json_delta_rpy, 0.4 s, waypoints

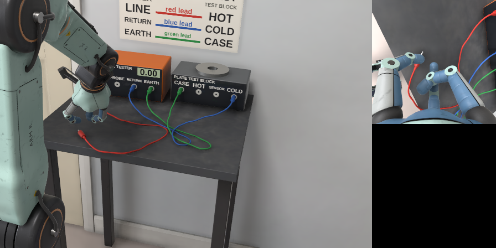R 376 164 850, 34 40 -85, 85 -51 9, 19, tips 0 -30 141, -18 -10 95, -1 1 141. Camera -393 -497 1366, 80 38 -47, 46 -89 6

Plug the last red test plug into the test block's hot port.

{"arm": {"position": {"x": -12.7, "y": -10.9, "z": -19.8}, "rotation": {"roll": -0.5, "pitch": 0.2, "yaw": 1.4}, "thumb": {"thumb_x": 0.0, "thumb_y": 0.0, "thumb_z": -0.1}, "index": {"index_x": 0.1, "index_y": 0.1, "index_z": 0.6}, "middle": {"middle_x": -0.4, "middle_y": -0.3, "middle_z": 0.1}}}
